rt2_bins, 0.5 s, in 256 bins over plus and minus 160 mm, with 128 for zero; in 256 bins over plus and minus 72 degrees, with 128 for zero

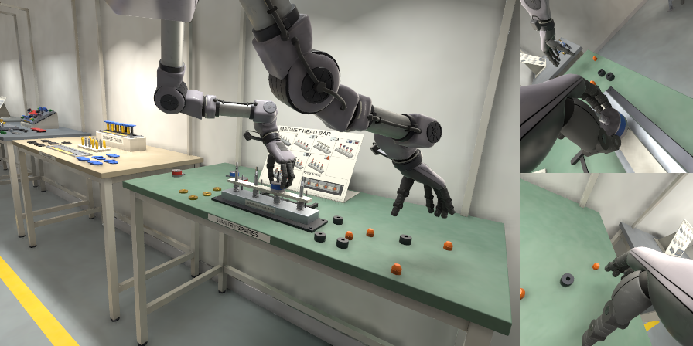R 623 8 983, 0 0 -100, 100 0 0, 96, tips 15 -12 123, 26 105 124, 5 106 125, -16 106 122, -40 102 103. L 352 331 973, 0 0 -100, -43 90 0, 45, tips 15 -17 124, 23 -78 125, 5 -77 125, -12 -43 56, -28 -40 52. Base. Camera 58 -614 1235, 23 95 -23, 97 -23 5

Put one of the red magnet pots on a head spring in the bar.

0 128 128 128 128 128 128 0 128 128 128 128 128 128 128 128 128 128 128 128 128 128 128 128 128 167 128 128 128 105 128 132 128 128 126 128 128 125 128 128 130 134 128 130 133 128 128 128
